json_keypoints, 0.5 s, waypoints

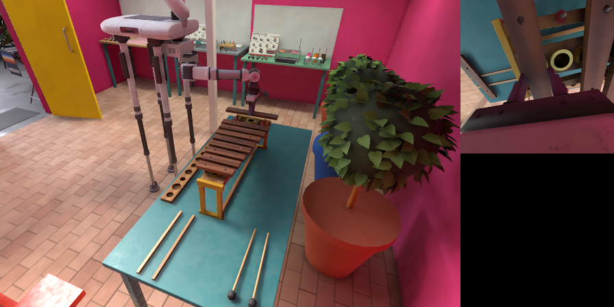R 764 -210 279, 0 -1 -100, 0 -100 1, 41. Base. Camera 1116 -1529 933, -28 77 -58, 94 35 1
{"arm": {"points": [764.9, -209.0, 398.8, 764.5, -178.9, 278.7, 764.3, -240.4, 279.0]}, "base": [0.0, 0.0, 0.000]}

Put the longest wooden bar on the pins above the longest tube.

{"arm": {"points": [764.7, -208.9, 375.1, 764.4, -185.4, 255.0, 764.2, -233.8, 255.3]}, "base": [-0.4, 0.0, 0.000]}
